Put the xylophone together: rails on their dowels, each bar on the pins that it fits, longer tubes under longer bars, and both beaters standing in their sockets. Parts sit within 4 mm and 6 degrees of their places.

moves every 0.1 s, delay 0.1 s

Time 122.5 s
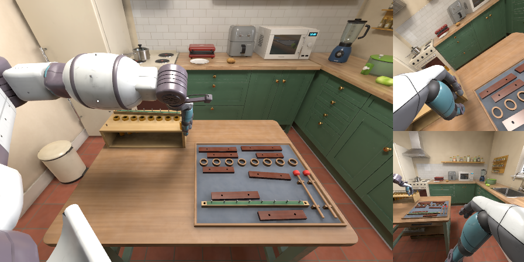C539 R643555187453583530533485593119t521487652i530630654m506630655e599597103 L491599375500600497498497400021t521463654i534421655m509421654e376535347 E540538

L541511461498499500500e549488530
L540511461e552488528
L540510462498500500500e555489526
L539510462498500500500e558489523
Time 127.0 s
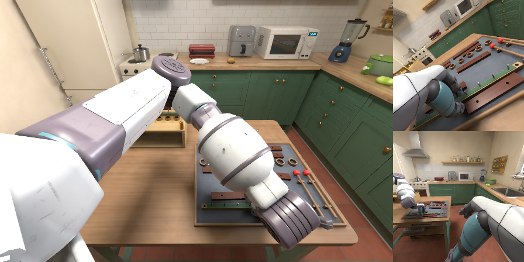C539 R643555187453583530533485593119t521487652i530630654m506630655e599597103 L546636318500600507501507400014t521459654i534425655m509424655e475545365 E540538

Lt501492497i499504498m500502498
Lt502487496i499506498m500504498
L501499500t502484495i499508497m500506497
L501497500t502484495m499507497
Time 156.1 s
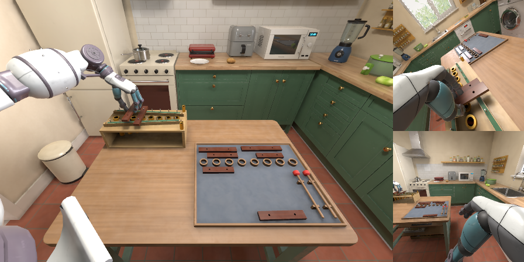C539 R643556187453583530533485593119t521487652i530630654m506630655e599597103 L417597419500600500400500500023t521465653i534421655m510421655e349550320 E540538

hold
L500500500
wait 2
L500504500
L501507501501500500500
L500508501
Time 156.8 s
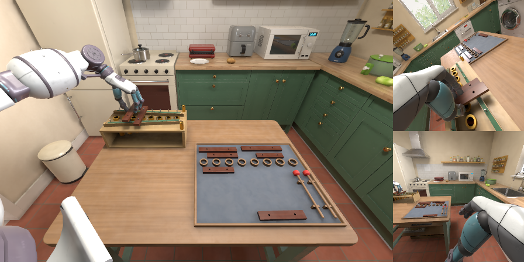C539 R643556187453583530533485593119t521487652i530630654m506630655e599597103 L417599419500600500400500500023t521465653i534421655m510421655e349550320 E540538

L500506500501500500500
L500504500
hold
hold
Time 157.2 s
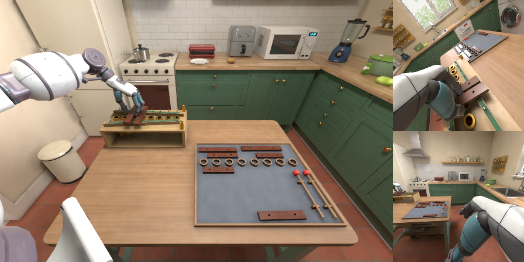C539 R643556187453583530533485593119t521487652i530630654m506630655e599597103 L417601419500600501400500500023t521465653i534421655m510421655e349550320 E540538

hold
Lt500495499i499503499m500503499
Lt500499500i500501500m500501500
Lt500501500i500499500m500499500
hold
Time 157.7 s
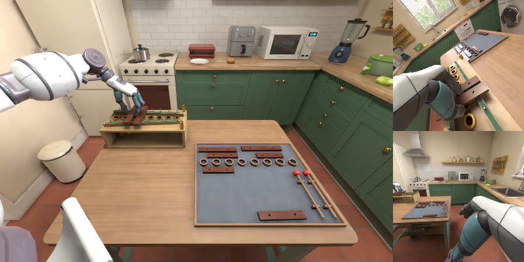C539 R643556187453583530533485593119t521487652i530630654m506630655e599597103 L417601419500600501400500500025t521466654i534420655m510420655e349550320 E540538

Lt500501500i500498500m500499500
Lt500502500i500497500m500496500
Li500496500
Li500498500
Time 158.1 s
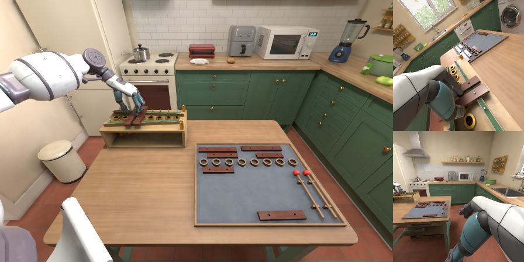C539 R643556187453583530533485593119t521487652i530630654m506630655e599597103 L417601419500600501400500500030t521468653i534417655m510417655e349550320 E540538

hold
Lm499500499
hold
L500499500
L500494500
L501486499
L507480495500502500500
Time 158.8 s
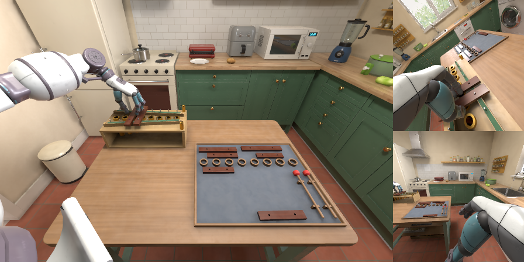C539 R643556187453583530533485593119t521487652i530630654m506630655e599597103 L417600419500600501400500500031t521468653i534416655m509416654e349550320 E540538

L518479488500506500500e503501504
L530484481500511500500
L539491476500515500500
L544499473499518500500
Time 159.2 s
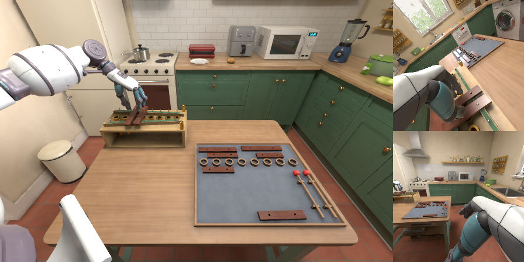C539 R643555187453583530533485593119t521487652i530630654m506630655e599597103 L426592413500600502401500511031t521468653i534416655m509416654e351549322 E540538

L545504473499519500500
L545508474499520500500
L544509474499520500500
L544509474499519500500
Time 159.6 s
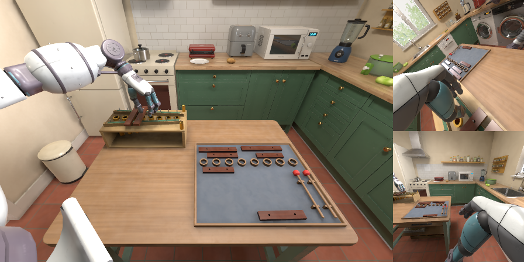C539 R643555187453583530533485593119t521487652i530630654m506630655e599597103 L442593404500600502406499534031t521468653i534416655m509416654e354546326 E540538

L543509473499519500500
L543510472499519499500
L543510472499519499500
Re500500500 L543511472499519500500e525486523
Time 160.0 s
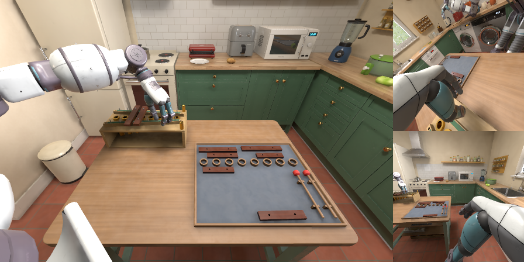C539 R643555187453583530533485593119t521487652i530630654m506630655e599597103 L462597391500600501421499561031t521468653i534416655m509416654e363541337 E540538

L544510472499520500500
L545509473500520500500
L546511472499519500500
L545512472500519499500e538488525
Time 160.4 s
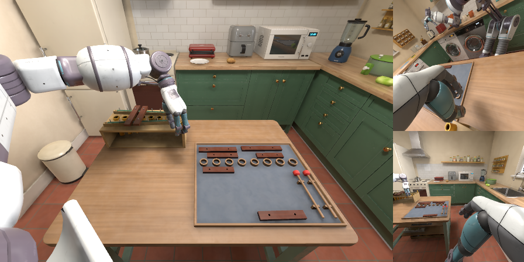C539 R643555187453583530533485593119t521487652i530630654m506630655e599597103 L480602379499600501441499581031t521468653i534416655m509416654e377535347 E540538

L544513472500519499500e540487524
L542515473499519500500e543490524
L540520474499519500500e546493523
L538525476500519499500
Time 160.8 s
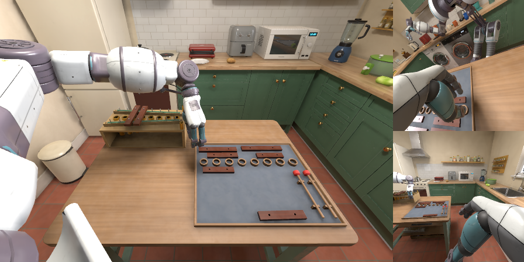C539 R643555187453583530533485593119t521487652i530630654m506630655e599597103 L498608368499600500465499594031t521468653i534416655m509416654e395530357 E540538

L534530478500519499500
L527535482499519500500
L520540487499517500500e542509514
L512537492500512500500e530507509
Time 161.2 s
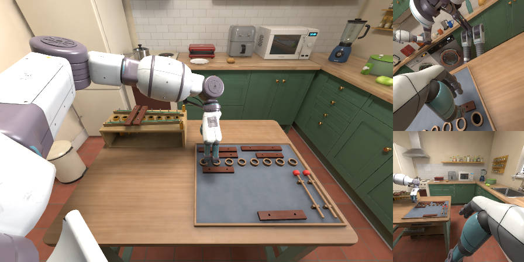C539 R643555187453583530533485593119t521487652i530630654m506630655e599597103 L511621360500600500491500600031t521468653i534416655m509416654e413533364 E540538

L505526497
L501515499501502499500
L499508500
L500503500500500500500
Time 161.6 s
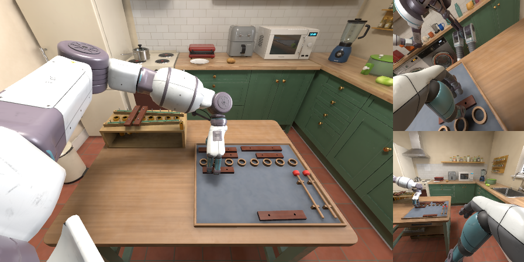C539 R643556187453583530533485593119t521487652i530630654m506630655e599598103 L513631358500600500499500600031t521468653i534416655m509416654e418535366 E540538

L500501500
L500501500
hold
hold
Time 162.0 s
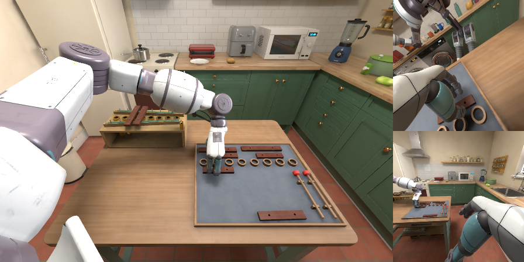C539 R643556187453583530533485593119t521487652i530630654m506630655e599598103 L513632358500600500500500600031t521468653i534416655m509416654e418536366 E540538

hold
L500505501
L500511501
L500514501
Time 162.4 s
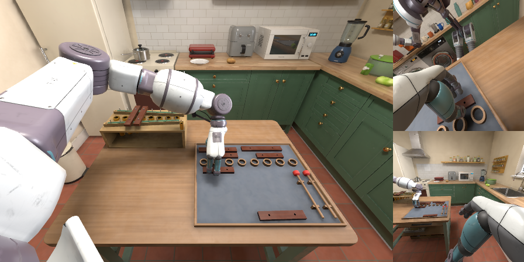C539 R643556187453583530533485593119t521487652i530630654m506630655e599598103 L513633359500600500499500600031t521468653i534416655m509416654e418537366 E540538

L500511501
L500506500
hold
hold
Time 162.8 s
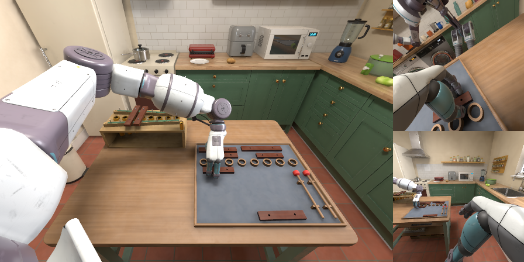C539 R643556187453583530533485593119t521487652i530630654m506630655e599598103 L513637359500600500500500600031t521468653i534416655m509416654e419538366 E540538

hold
Lt500497500i500502500m500501500
Lt500494500i500506500m500505500
Lt500491500i500509500m500508500
Lt500498500i500503500m500510500
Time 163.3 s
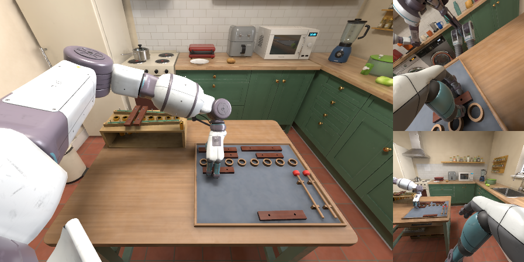C539 R643556187453583530533485593119t521487652i530630654m506630655e599598103 L513637359500600500499500600025t521465654i534420655m509419654e419538366 E540538

L500501500t501495498i499502499m500499499
Lt501490497i499503498m500500498
Lt501485496i499505498m500501498
Lt501487497m500504499
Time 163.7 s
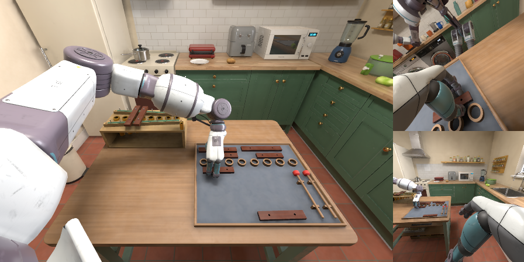C539 R643556187453583530533485593119t521487652i530630654m506630655e599598103 L513637359500600500499500600024t521464653i534420655m509419654e419538366 E540538

hold
Li499507498m500505498
hold
L500499500
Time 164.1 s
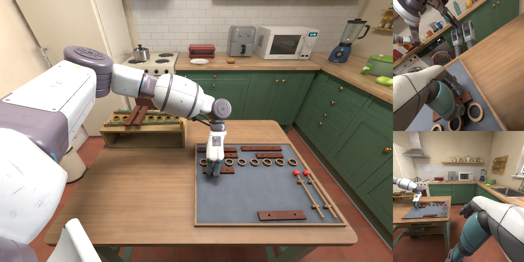C539 R643556187453583530533485593119t521487652i530630654m506630655e599598103 L513637359500600500499500600023t521464653i534420655m509420654e419538366 E540538

L500491500t502489498i499506499m500504499e497492499
L500481500500499500500t502490498
L498470502500496500500i499505499
L495464504500491500500
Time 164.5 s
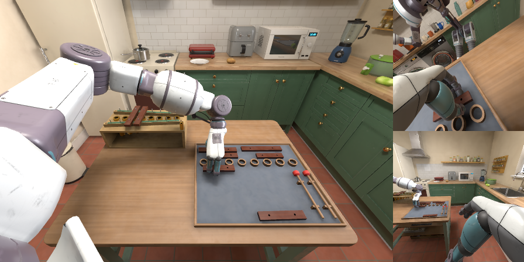C539 R643556187453583530533485593119t521487652i530630654m506630655e599598103 L513630359500600500497500600023t521464653i534420655m509420654e417535365 E540538

L492462507500486500500t501491498m499504499e473487492
L490464510500482500500e469489490
L487467512499480500500e467491487
L486468515499480500500
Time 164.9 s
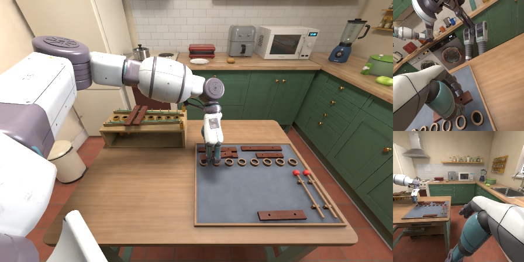C539 R643555187453583530533485593119t521487652i530630654m506630655e599597103 L509615363500600500474500597023t521464653i534420655m509420655e404530361 E540538

L483472518500481500500
L481474521500481500500
L478478522500480500500
L477481523500480500500
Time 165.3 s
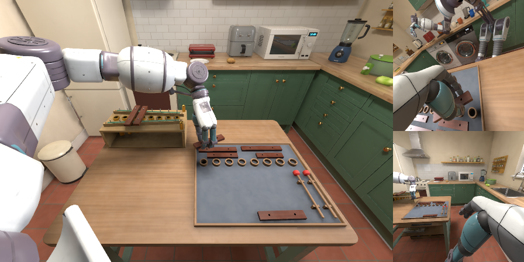C539 R643555187453583530533485593119t521487652i530630654m506630655e599597103 L501604371500600500448500585023t521464653i534420655m509420655e391531355 E540538

L475484524500481500500e468503482
L475485525500481500500e471504483
L475486527500481500500e473505483
L474488528500481500500
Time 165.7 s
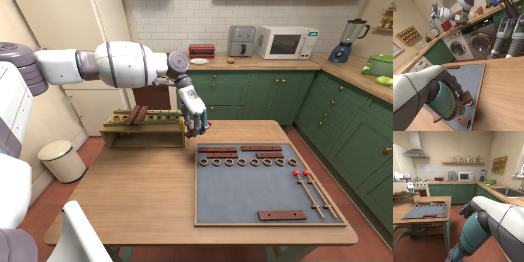C539 R643556187453583530533485593119t521487652i530630654m506630655e599598103 L491598381500600500426500568023t521464653i534420655m509420655e379533348 E540538

L473491528500480500500
L473492527501480500500
L473492527501481500500
L473491527501481500500
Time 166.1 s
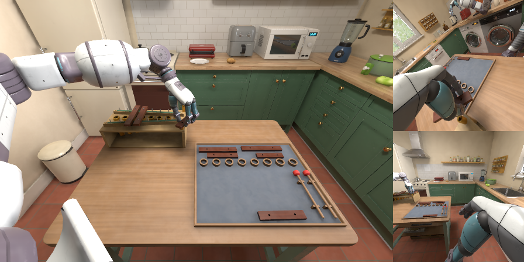C539 R643555187453583530533485593119t521487652i530630654m506630655e599597103 L481594391500600500412500548023t521464653i534420655m509420655e372536343 E540538

L473492527500480500500
L473493527500480500500
L473496526501480500500
L474499525501481500500
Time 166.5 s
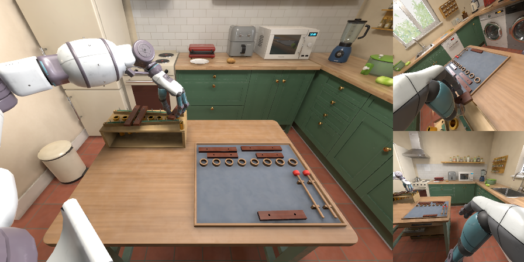C539 R643555187453583530533485593119t521487652i530630654m506630655e599597103 L470591402500600499402500521023t521464653i534420655m509420655e364539337 E540538

L476506522501484500500
L481512519501488500500
L489515511
L496513504500498501500
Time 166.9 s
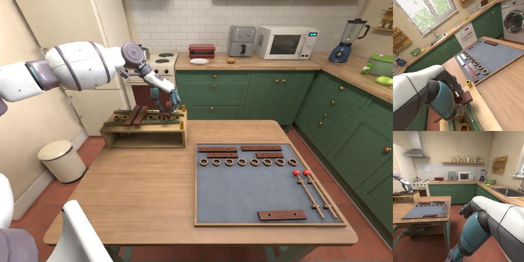C539 R643555187453583530533485593119t521487652i530630654m506630655e599597103 L461595411501600500400501500023t521464653i534420655m509420655e360542333 E540538

L500508501
L501504500
L501502500501500500500
hold
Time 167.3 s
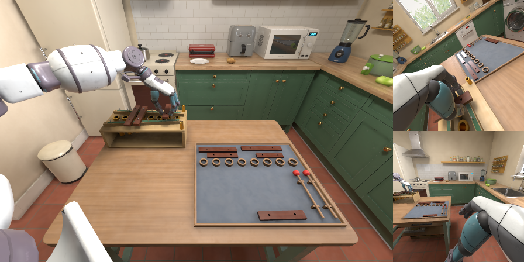C539 R643556187453583530533485593119t521487652i530630654m506630655e599597103 L461597411500600499400500500023t521464653i534420655m509420655e360542333 E540538

hold
hold
L500500500
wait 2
L499503499501500499500
L499507498502501498500
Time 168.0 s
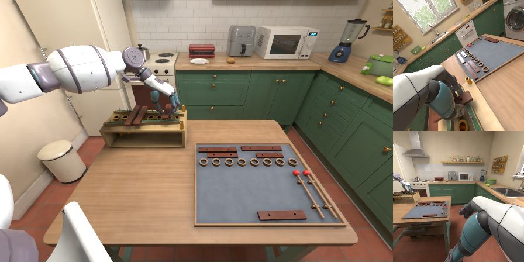C539 R643555187453583530533485593119t521487652i530630654m506630655e599597103 L461598411500600500400500500023t521464653i534420655m509420655e360542333 E540538

L499509498
L500509499
L500509500
L500509500
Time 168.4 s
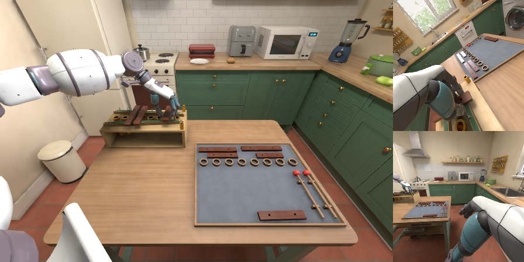C539 R643555187453583530533485593119t521487652i530630654m506630655e599597103 L461602411501600502400501501023t521464653i534420655m509420655e359543332 E540538

hold
hold
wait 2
Lt500494499i500504499m500503499
Lt500498500i500501500m500501500
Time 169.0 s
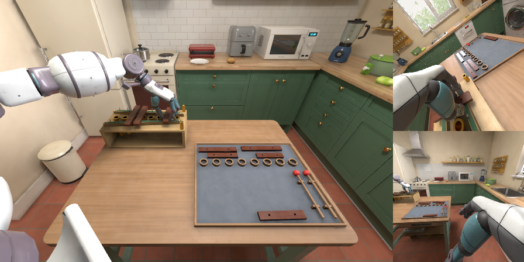C539 R643555187453583530533485593119t521487652i530630654m506630655e599597103 L461603411502600502400502501023t521464653i534420655m509420655e359543332 E540538

Lt501500500i500499500m500499500
Lt500500499
Lt500501500i500499500m500499500
Lt500501500i500499500m500499500
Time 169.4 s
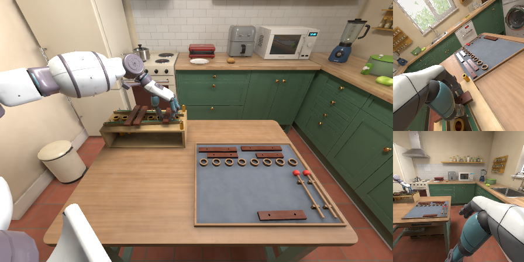C539 R643555187453583530533485593119t521487652i530630654m506630655e599597103 L461603411502600502400502501026t521466653i534419655m509418655e359543332 E540538

Lt500503500i500497500m500497500
Lm500498500
hold
hold
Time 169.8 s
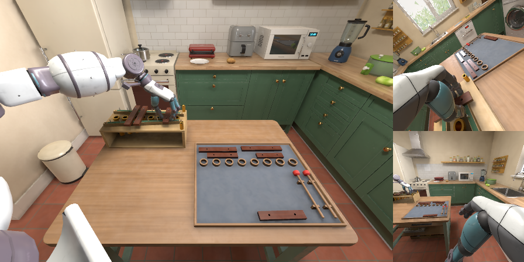C539 R643555187453583530533485593119t521487652i530630654m506630655e599597103 L461603411502600502400502501031t521468653i534416655m509416655e359543332 E540538

hold
Lt500499500
L500497500
L501490500
L503482498500499500500
L512479489500496500500
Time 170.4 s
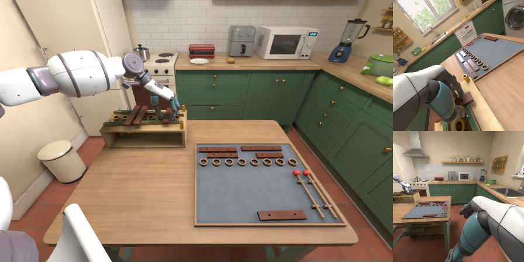C539 R643555187453583530533485593119t521487652i530630654m506630655e599597103 L461601411502600502400502501031t521468653i534416655m509416655e359543332 E540538

L523480479501492499500
L533489470501488498500e493506491
L538498464502484498500e493507491
L540506462502483498500e495506493
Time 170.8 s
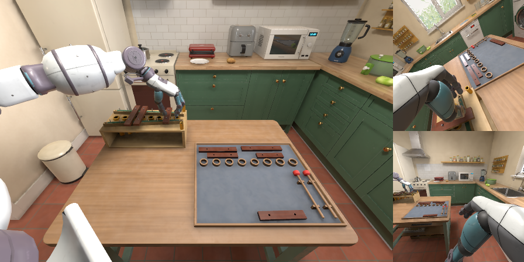C539 R643555187453583530533485593119t521487652i530630654m506630655e599597103 L471594402502600503401503487031t521468653i534416655m509416655e356544329 E540538

L541508461502482497500e498502496
L542512460502482497500e502499502
L543512460503482496500e507496508
L543513460503482497500
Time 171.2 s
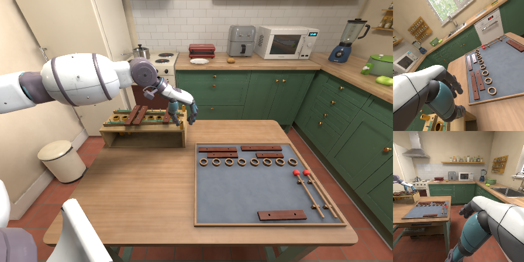C539 R643555187453583530533485593119t521487652i530630654m506630655e599597103 L488598386504600507408506462031t521468653i534416655m509416655e357544330 E540538

L543513460502482497500
L544513460502483497500
Re500500500 L544514461503483497500e541481536
L544513461503482497500e554477542
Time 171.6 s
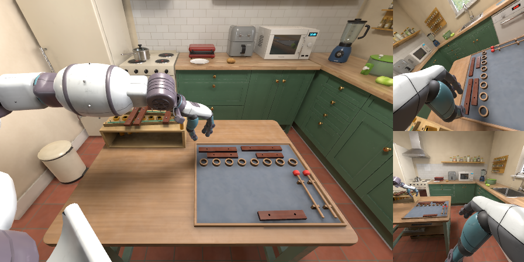C539 R643555187453583530533485593119t521487652i530630654m506630655e599597103 L506603370505599511420511441031t521468653i534416655m509416655e369539342 E540538

L544512462503482497500e567479545
L542515462502482498500e577483545
L540515463502483498500e586488541
L538514464502483498500e592492536
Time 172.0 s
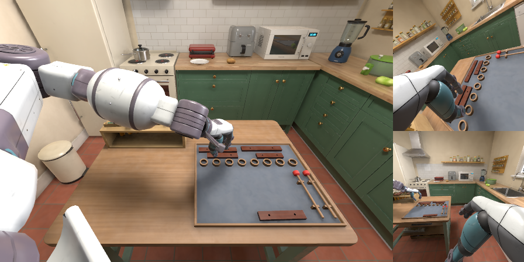C539 R643556187453583530533485593119t521487652i530630654m506630655e599597103 L523609355506599516439516423031t521468653i534416655m509416655e399531359 E540538

Re500501501 L538513465502483499500e597499529
L538512466502483499500e599509522
L539513466502483499500
L540513465502483499500
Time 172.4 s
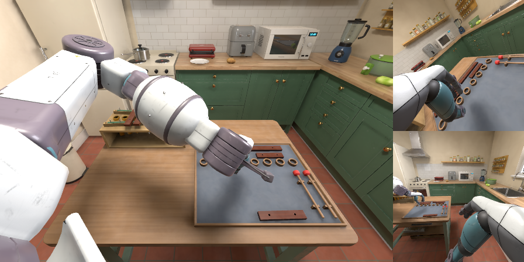C539 R643555187453583530532485593119t521487652i530630654m506630655e599597103 L536613343505598519456519412031t521468653i534416655m509416655e428532367 E540538

L541513464502483499500e600521497
L540514464502483499500e595524489
L538515465502483499500e587526483
L536517466502484500500e585508477
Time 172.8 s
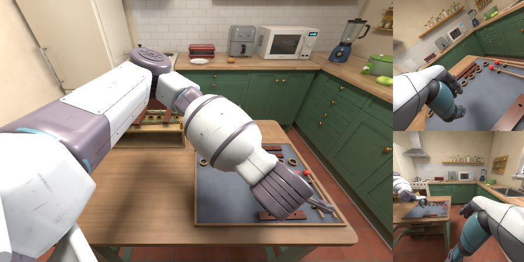C539 R643555187453583530532485593119t521487652i530630654m506630655e599597103 L555618327503597523482523404031t521468653i534416655m509416655e475544366 E540538

L536518467502485499500e585487470
L533517470502487499500e576479467
L521517480501492500500e551484474
L510513492e528483484
